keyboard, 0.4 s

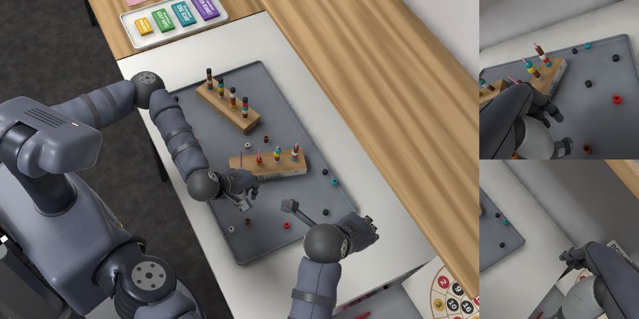R 208 1049 434, 0 100 0, 73 0 68, 96, tips 15 -12 123, 21 106 124, 4 106 125, -13 107 122, -28 104 102. L 16 1227 624, 16 98 -11, -59 1 -81, 13, tips 15 -27 124, 15 -67 126, 7 -44 74, -10 -40 66, -22 -39 60. Camera 1301, 0 85 52, 100 1 0

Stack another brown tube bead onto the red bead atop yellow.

L> a5 f10 s21 x1
